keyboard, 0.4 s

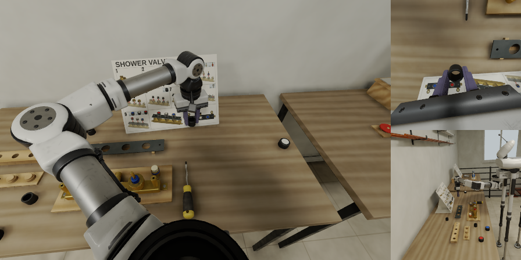R -15 454 473, 0 100 0, -95 0 -30, 31. Base. Head -6 47. Camera 561, 0 73 68, 100 0 0

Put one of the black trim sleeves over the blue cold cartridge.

> a31 r46 s42 q1 x8
